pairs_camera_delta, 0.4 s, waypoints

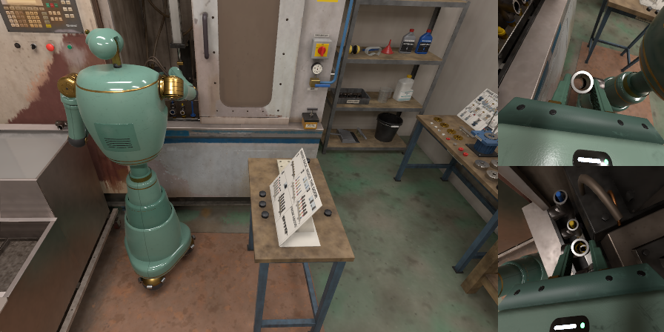R -600 -482 2110, -57 59 57, 18 -59 79, 31. L -770 -293 1887, 76 50 41, 4 60 -80, 37. Base. Camera 1991, 3 -80 -61

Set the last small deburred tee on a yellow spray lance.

R: position x=+0 y=+8 z=+5 rotation rx=+0.0 ry=-2.2 rz=-1.7 grip=-31 | L: position x=+0 y=-1 z=-1 rotation rx=-0.1 ry=+0.1 rz=-0.2 grip=-37 | base forward=+0 left=+0 turn_left=+0.0
